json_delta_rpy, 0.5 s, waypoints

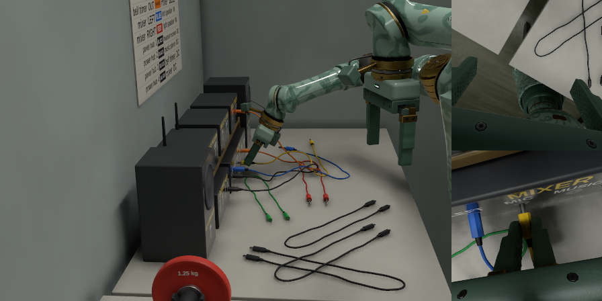R 533 -544 48, 47 -16 -87, -34 -94 0, 12. L 470 214 302, 0 0 -100, 0 -100 0, 110. Base. Camera 934 1148 622, -19 -94 -30, -98 21 -4

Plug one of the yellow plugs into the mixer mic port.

{"right": {"position": {"x": 13.0, "y": -5.5, "z": -0.3}, "rotation": {"roll": -0.1, "pitch": -0.2, "yaw": -0.1}, "grip": 0.00}, "left": {"position": {"x": -0.5, "y": -0.3, "z": 0.7}, "rotation": {"roll": 0.2, "pitch": 0.0, "yaw": 0.1}}, "base": {"forward": 0.3, "left": -0.2, "turn_left": 0.0}}
